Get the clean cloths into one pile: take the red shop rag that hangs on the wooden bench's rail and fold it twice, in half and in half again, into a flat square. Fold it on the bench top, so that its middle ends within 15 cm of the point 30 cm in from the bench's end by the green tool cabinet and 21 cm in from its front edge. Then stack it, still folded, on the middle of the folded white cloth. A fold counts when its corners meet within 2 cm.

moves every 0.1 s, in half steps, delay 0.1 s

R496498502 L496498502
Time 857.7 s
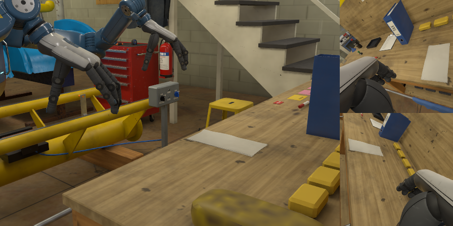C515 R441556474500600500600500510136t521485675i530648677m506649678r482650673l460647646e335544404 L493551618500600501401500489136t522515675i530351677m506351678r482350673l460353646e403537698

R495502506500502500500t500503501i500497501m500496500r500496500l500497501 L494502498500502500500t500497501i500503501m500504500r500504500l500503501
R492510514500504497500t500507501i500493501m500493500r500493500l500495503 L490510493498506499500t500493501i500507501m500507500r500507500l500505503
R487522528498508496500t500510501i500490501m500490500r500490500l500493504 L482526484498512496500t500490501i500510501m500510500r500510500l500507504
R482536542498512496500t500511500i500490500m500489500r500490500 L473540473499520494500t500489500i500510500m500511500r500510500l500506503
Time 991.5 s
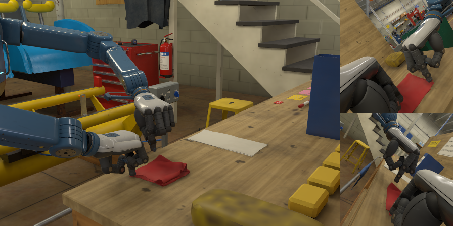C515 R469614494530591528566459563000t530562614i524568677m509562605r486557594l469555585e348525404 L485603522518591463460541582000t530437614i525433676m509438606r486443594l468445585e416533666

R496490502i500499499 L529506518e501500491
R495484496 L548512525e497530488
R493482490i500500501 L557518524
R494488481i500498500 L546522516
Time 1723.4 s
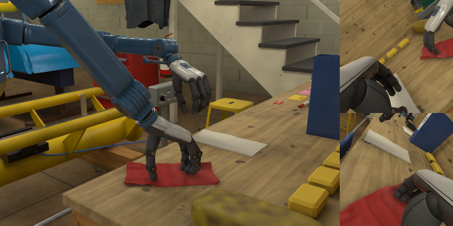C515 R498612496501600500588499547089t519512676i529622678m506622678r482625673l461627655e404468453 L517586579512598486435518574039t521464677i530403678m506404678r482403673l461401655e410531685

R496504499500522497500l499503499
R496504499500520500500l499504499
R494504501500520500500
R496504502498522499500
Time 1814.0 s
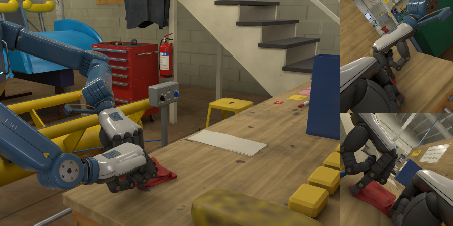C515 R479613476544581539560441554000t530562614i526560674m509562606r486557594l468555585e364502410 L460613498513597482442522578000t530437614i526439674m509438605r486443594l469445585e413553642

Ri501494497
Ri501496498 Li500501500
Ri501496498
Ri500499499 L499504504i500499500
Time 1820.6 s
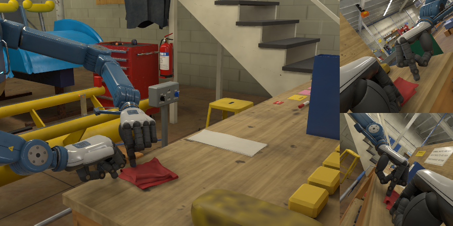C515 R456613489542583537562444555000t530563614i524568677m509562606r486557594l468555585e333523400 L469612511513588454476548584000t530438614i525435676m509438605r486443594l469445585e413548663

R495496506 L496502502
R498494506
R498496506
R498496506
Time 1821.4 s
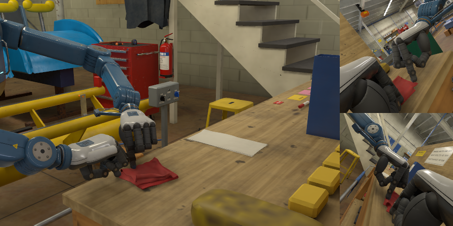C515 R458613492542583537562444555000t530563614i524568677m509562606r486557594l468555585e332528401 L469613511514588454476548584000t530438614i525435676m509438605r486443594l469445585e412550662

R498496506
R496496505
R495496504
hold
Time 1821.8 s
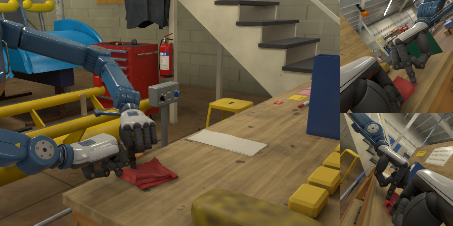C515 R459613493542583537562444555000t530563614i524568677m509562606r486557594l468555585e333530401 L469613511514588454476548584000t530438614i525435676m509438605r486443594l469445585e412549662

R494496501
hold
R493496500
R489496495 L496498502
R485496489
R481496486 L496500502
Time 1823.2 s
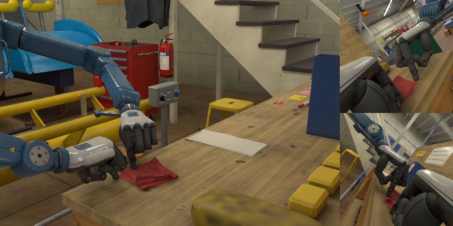C515 R456615490542583537562444555000t530563614i524568677m509562606r486557594l468555585e332527400 L469613511514588454476548584000t530438614i525433677m509438605r486443594l469445585e412550662

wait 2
R493496503 Li499496501
R496496505 Li499495501
R498496506i500499500
R498496506
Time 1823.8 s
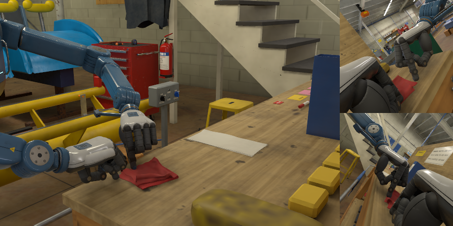C515 R456615490542583537562444555000t530563614i524568677m509562606r486557594l468555585e332527400 L469613511514588454476548584000t530438614i525433677m509438605r486443594l469445585e412550662

R498496506 Li499494502
R500498507 Li499493502
R500498507i500499500 Li499494502
R499498509 Li500497501
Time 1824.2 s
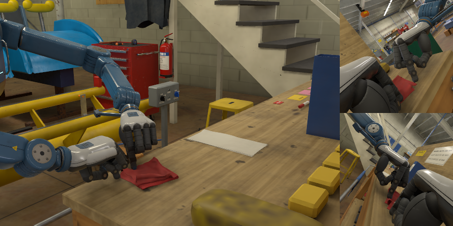C515 R458614491542583537562444555000t530563614i525567676m509562606r486557594l468555585e332529401 L469613511514588454476548584000t530437614i524430678m509438605r486443594l469445585e412550662

R498496506i500501500 Li500498500
R496498505 Li500500499
Li500502499
R496498502 Li500501500
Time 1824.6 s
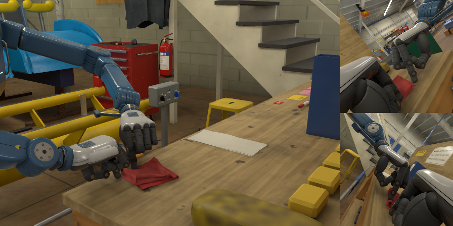C515 R458614492542583537562444555000t530562614i525565676m509562606r486557594l468555585e332530401 L469614511514588454476548584000t530437614i524428678m509438605r486443594l469445585e412550662

Ri499504501 Li500503500
Li500503499
Li501504499
R496498502i499505502 Li501504499
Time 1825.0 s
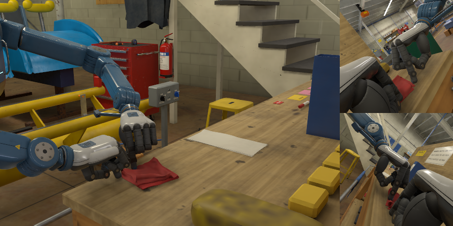C515 R458614492542583537562444555000t530562614i525565676m509562606r486557594l468555585e333531401 L469613511514588454476548584000t530437614i524429678m509438605r486443594l469445585e412550662

R498498503 Li501504499
R498498506i499506502 Li500504499
R498496506
R499496504
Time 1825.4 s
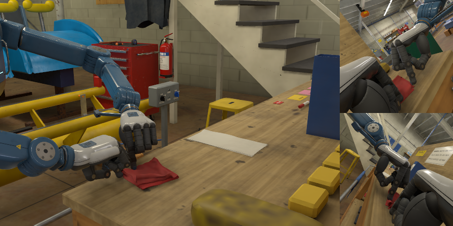C515 R459615493542583537562444555000t530563614i524568677m509562606r486557594l468555585e333531401 L469613511514588454476548584000t530437614i525432677m509438605r486443594l469445585e412550662

R499496504
Ri500499500
Ri500498499
Ri500497499
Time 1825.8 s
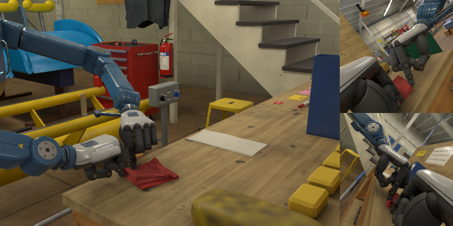C515 R460614494542583537562444555000t530563614i524571678m509562606r486557594l468555585e333532401 L469613511514588454476548584000t530437614i524432677m509438605r486443594l469445585e412550662

Ri500498499
Ri500501500
Ri500499500
Ri499503501
R493498500
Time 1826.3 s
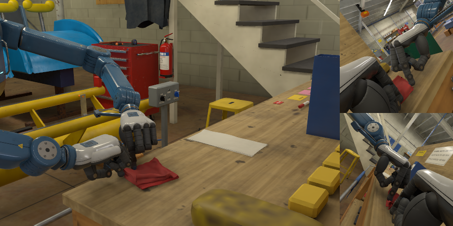C515 R460614494542583537562444555000t530563614i524569677m509562606r486557594l468555585e333532401 L469613511514588454476548584000t530437614i524432677m509438605r486443594l469445585e412550662

Ri500499500
Ri500499500
R494496501 Li500501499
Ri501496499
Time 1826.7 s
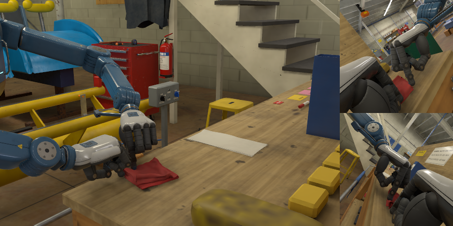C515 R459615493542583537562444555000t530563614i524570678m509562606r486557594l468555585e333532401 L469613511514588454476548584000t530437614i524432677m509438605r486443594l469445585e412550662

R493496500i501496498
R490496497i501496498
R487496493i500496499
R487496493i499502501 Li500504499
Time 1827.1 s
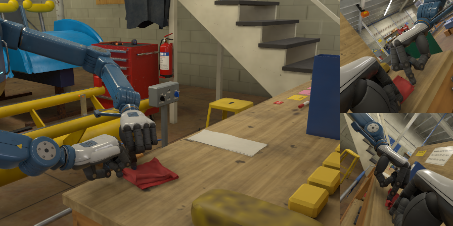C515 R459614493542583537562444555000t530563614i525566676m509562606r486557594l468555585e333531401 L469613511514588454476548584000t530437614i524432676m509438605r486443594l469445585e412550662

R487494491 Li501506498
R489492485i500500499 Li501507497
R492488480i500499500 Li502509496
R496484478
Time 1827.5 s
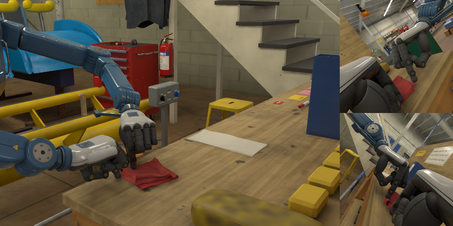C515 R458614491542583537562444555000t530563614i525567676m509562606r486557594l468555585e332528401 L469613511514588454476548584000t530437614i525435675m509438605r486443594l469445585e412550662

R498482476i500501501 Li501506498
R495484479i500501500 Li501505498
R494488484 Li501505498
hold
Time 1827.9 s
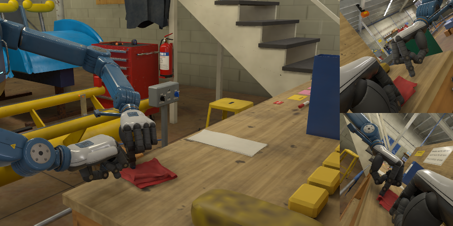C515 R459611486542583537562444554000t530563614i525567676m509562606r486557594l468555585e334520400 L469613510514588454476548584000t530437614i526440674m509438605r486443594l469445585e412550662

Ri500499500 Li500504498
Ri500500501
hold
Li500502499
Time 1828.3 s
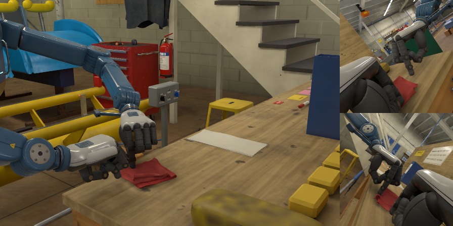C515 R459611485542583537562444555000t530563614i524568677m509562606r486557594l468555585e335519400 L469613511514588454476548584000t530437614i526442673m509438605r486443594l469445585e412550662

hold
R490494500
hold
hold
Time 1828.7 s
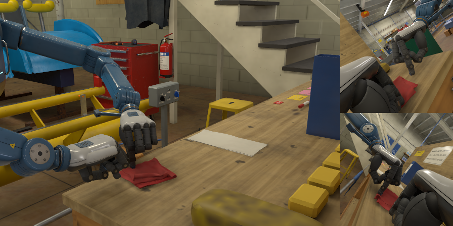C515 R459611485542583537562444554000t530563614i525566676m509562606r486557594l468555585e335518400 L469613511514588454476548584000t530437614i526442673m509438605r486443594l469445585e412550662

Li500501499
hold
L496500502
L496492502e505490494
L495482504i500503499e507480497
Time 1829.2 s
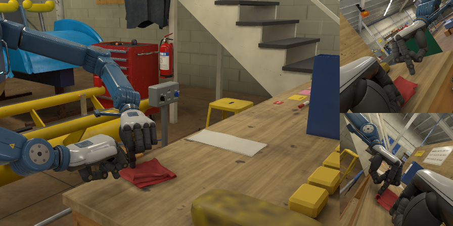C515 R459611485542583537562444555000t530563614i525566676m509562606r486557594l468555585e335518400 L469613511514588454476548584000t530437614i526441672m509438605r486443594l469445585e412550662

L500470510498496499500e504486505
L506462519494494498500i498493504e495504521
L513460534491490496500i498490505e484530536
L518466543488486496500i498491504e472552546
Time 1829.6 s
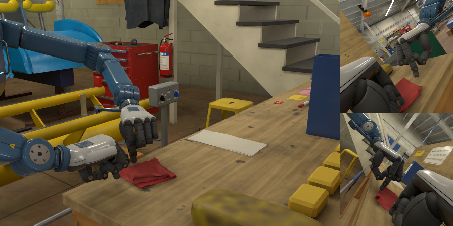C515 R459611484542583537562444555000t530563614i525566676m509562606r486557594l468555585e335518400 L471608513515587453474550583000t530437614i526441673m509438605r486443594l469445585e413546665

L525474548486484495500e465564541
L528484547485484494500
L533500543486486495500
L538514542488488496500
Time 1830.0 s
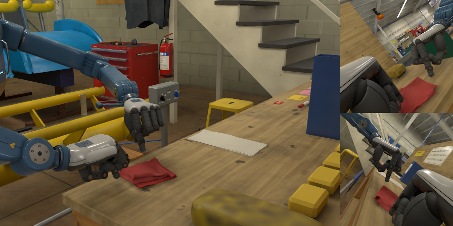C515 R459611485542583537562444555000t530563614i525566676m509562606r486557594l468555585e335518400 L477602522525581447467558574000t530437614i525434676m509438605r486443594l469445585e405560675

L542516540489488495500
L540518541489488495500
L531514535491490496500
L521510525492492497500
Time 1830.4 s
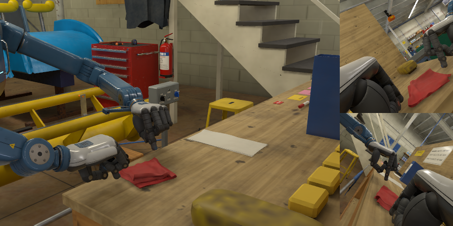C515 R459611484542583537562444555000t530563614i525566676m509562606r486557594l468555585e335518400 L486605531532576443463565566000t530437614i525434676m509438605r486443594l469445585e400567679

L507502510
L500500503
hold
hold
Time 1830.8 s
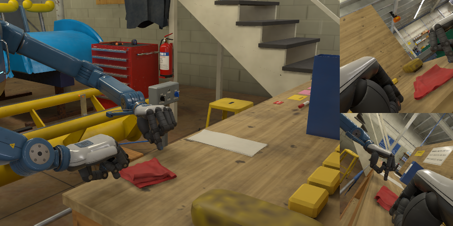C515 R459611485542583537562444555000t530563614i525566676m509562606r486557594l468555585e335518400 L490607534535574442462568563000t530437614i525434676m509438605r486443594l469445585e398570680

R496484499498500503500 L496490499504502498500
R500476497495500504500 L496482499507508497500
R502470494494500505500e519458501 L497478498508512496500
R502468494495500506500e524450505 L500478503508512496500
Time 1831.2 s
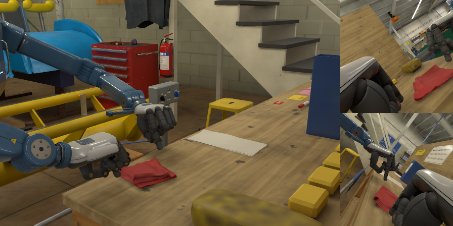C515 R459609484541584536563446556000t530563614i525566676m509562606r486557594l468555585e336515400 L489605533534575443464567566000t530437614i525434676m509438605r486443594l469445585e401564680

R505466494495500506500e521450505 L497480500510512497500
R506464492493500507500e526444509 L498476503512512497500e548354471
R507464493491500509500e536432516 L496474502514516495500e542348452
R509462494491502509500e543424519 L496472502515518496500e539348442
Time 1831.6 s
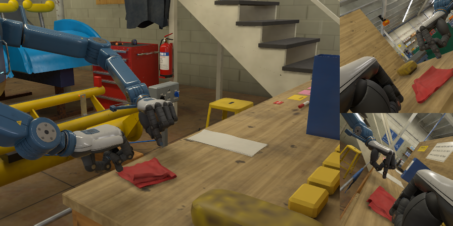C515 R462603482536588532566452558000t530563614i525566676m509562606r486557594l468555585e340504402 L490602533532577445473563572000t530437614i525434676m509438605r486443594l469445585e411538679

R515464493490502510500e550418526 L496472499518520496500e528354427
R526468494489500512500 L496476495519522494500e521358409
R538474498488500513500 L494476491522526494500e514370394
R546482504488502513500 L494478488523528492500e506394396
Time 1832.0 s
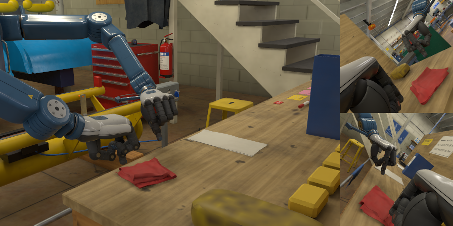C515 R466596480529592525570461560000t530563614i525566676m509562606r486557594l468555585e350486407 L489597533528581449486556582000t530437614i525434676m509438605r486443594l469445585e417510668

R551488507488502513500 L492484487526528491500e500420401
R551488507488502513500 L491486486526528491500e497440404
R551488507488502513500 L490484483523526492500e494452409
R550488506486502512500 L490484483523526492500e493466414
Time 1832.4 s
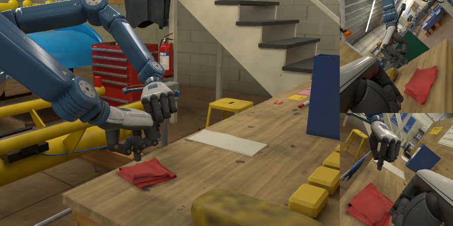C515 R477594481519597517574475562000t530563614i525566676m509562606r486557594l468555585e370467423 L489594531524588458508541591000t530437614i525434676m509438605r486443594l469445585e418492650

R544492507487500511500 L490488483523528492500e494484419
R536496509490500510500 L490490483523528492500e493494424
R525502510490502510500e560484568 L489496485523526492500e494502427
R511506513490502507500e544494549 L489500485521526491500e494510429
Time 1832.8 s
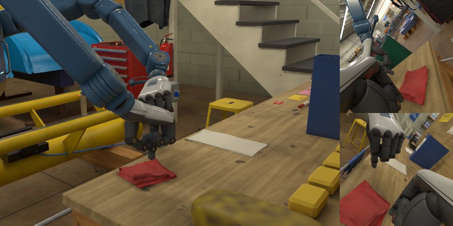C515 R486594482509599509576487564000t530563614i525566676m509562606r486557594l468555585e387456443 L487592527522592468529525592000t530437614i525434676m509438605r486443594l469445585e416485636

R501508513491502506500e535498540 L488502482521526491500e496520433
R498510513493500507500e533502536 L488504482520524492500e496528438
R498510513493500507500e533504533 L489502485517522493500e497532446
R499506509 L493502490514516495500e498530459
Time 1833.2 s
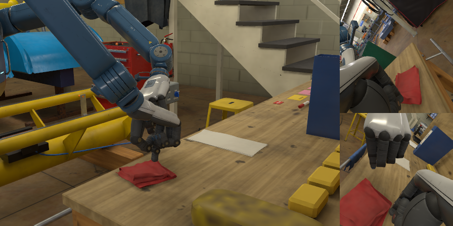C515 R488596484503600503577496564000t530563614i525566676m509562606r486557594l468555585e393453452 L486593524522595479547508588000t530437614i525434676m509438605r486443594l469445585e415486623

R497502508496500502500 L494500495510510497500e498526472
R498500503
L494498501501502498500
hold
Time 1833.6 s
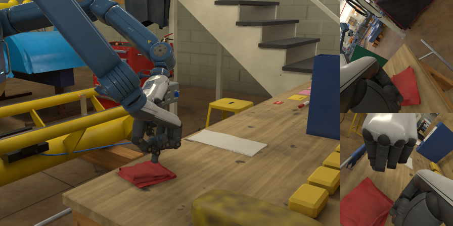C515 R488598486500600500577500564000t530563614i525566676m509562606r486557594l468555585e396453456 L485594523523596484555501583000t530437614i525434676m509438605r486443594l469445585e415488619

L497498500
hold
hold
R500496503
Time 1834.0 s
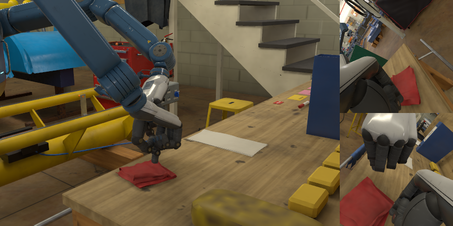C515 R488598485500600500577500564000t530563614i525566676m509562606r486557594l468555585e396453456 L485594522524596484556500583000t530437614i525434676m509438605r486443594l469445585e415488619

R502498504 L498498503
hold
hold
hold
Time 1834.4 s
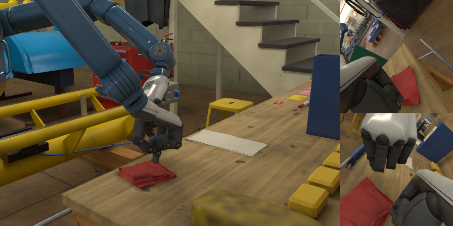C515 R488598486500600500577500564000t530563614i525566676m509562606r486557594l468555585e396453456 L485594522524596484556500583000t530437614i525434676m509438605r486443594l469445585e415488619

Ri499503501
Rt500501511i499513504m500500507r500500502
Rt497486544i496543507m499509535r499499522l501497509
Rt493451561i502565503m497543563r498519558l500503541
Rt492425546i502563497m500579560r497561574l496539566
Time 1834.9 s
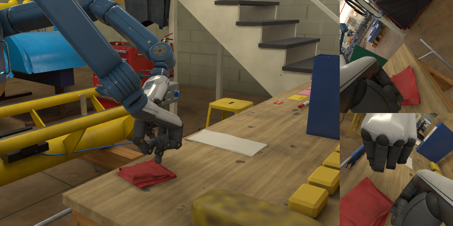C515 R488598486500600500577500564000t529563630i523582681m507562618r486555600l468554587e396453456 L485594522524596484556500583000t530437614i525434676m509438605r486443594l469445585e415488619

Rt495437518i503537496m501566536r498582554l490584552
Rt499469500i504512497m498537508r499567520l491579522
Rt500491499i504507498m498517500r499537500l498549496
Rt500496499m498513500r499517497l500520492
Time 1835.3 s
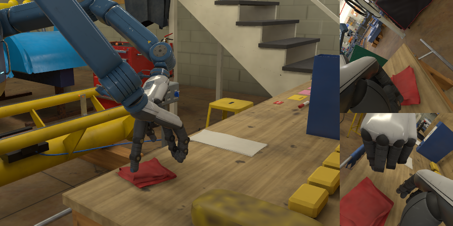C515 R489598486500600500577500564129t522489676i528641679m507636678r483633675l460627654e396453456 L485594522524596484555500583000t530437614i525434676m509438605r486443594l469445585e415488619

Rl501510495
Li500498501
Rt500499500r500501500 Lt500498508i499486504m500500506r500500501
Ri500503499 Lt497511541i498464507m499497528r500503518l500503507
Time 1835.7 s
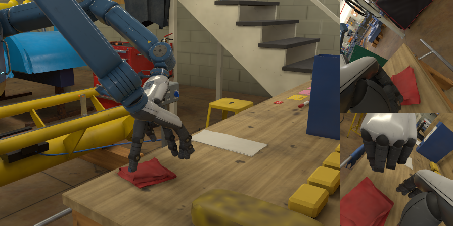C515 R488598486500600500577500564136t522485675i530646678m505649678r482649672l460646647e396453456 L485594522524596484555500583000t530437614i525433676m509438605r486443594l469445585e415488619

Lt494545561i501439504m497468559r498486554l500500537
Lt493572550i504442499m497424563r496434575l496465565
Lt495563522i506463497m498427541r497410557l491423557
Lt498537501i505476495m500452512r499434524l492411522
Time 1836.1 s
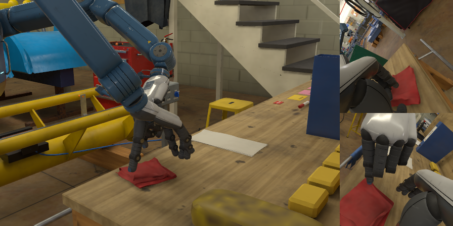C515 R489598486500600500577500564136t522484675i530647677m505649678r482650672l460646647e396453456 L485594522523596484556500583065t524477675i525375682m506407666r484428651l468444625e415488619

Lt499514497m500478500r501471500l497447497
Lm500488499r500486498l500478491
Ll500493496
hold
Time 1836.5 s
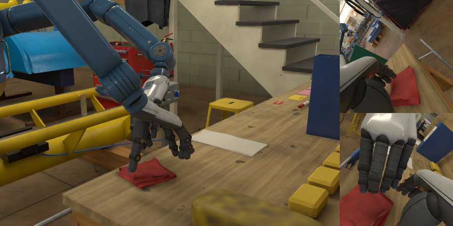C515 R488598486500600500577500564136t522484675i530647677m505649678r482650672l460646647e396453456 L485594522523596484556500583136t521515676i530352677m505353678r483357674l461361650e415488619

Rt500504501i500498501m500499500r500498500l500499501 Lt500499500i500506501m500502500r500501499l499504502
Rt500507502i500495501m500495500r500495500l500496502 Lt500495501i500510501m500506500r500506500l500509504
Rt500510501i500492500m500492499r500491500l500493503 Lt500492501i500512501m500509500r500509500l500510505
Rt500511501i500491500m500490500r500490500l500494503 Lt500490501i500510500m500510500r500510500l500507503
